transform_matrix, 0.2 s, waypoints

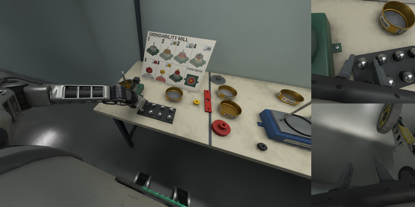R 94 -328 488, 18 11 -98, -50 87 0, 50. L 464 207 830, 60 -24 -77, -37 -93 0, 39. Base. Camera 113 25 1272, 61 21 -76, 33 -94 0
right matrix: -0.847 -0.501 0.180 0.094 -0.489 0.866 0.105 -0.328 -0.209 0.001 -0.978 0.488; gripper: 0.050
left matrix: 0.712 -0.373 0.595 0.464 -0.285 -0.928 -0.241 0.207 0.642 0.002 -0.767 0.830; gripper: 0.039
base: 0.000 0.000 0.000

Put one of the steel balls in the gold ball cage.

right matrix: -0.845 -0.500 0.188 0.094 -0.488 0.866 0.111 -0.328 -0.219 0.002 -0.976 0.488
left matrix: 0.714 -0.362 0.600 0.464 -0.274 -0.932 -0.236 0.207 0.644 0.004 -0.765 0.829
